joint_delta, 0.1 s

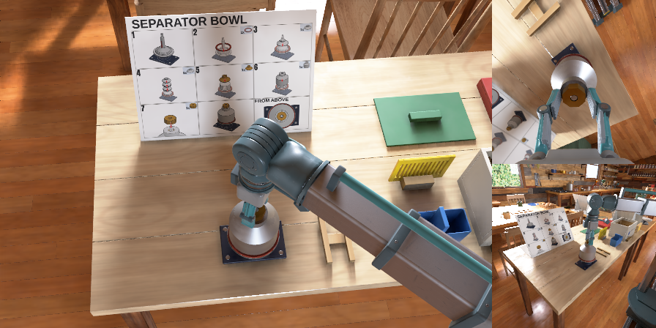R joints 44 94 121 122 0 -93 -10, 559 -483 971, 0 0 -100, 55 84 0, 46. Torso joints 664. Camera 652 -24 1942, -8 -50 -86, -99 11 2

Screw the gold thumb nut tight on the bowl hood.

R500500500500501500140500
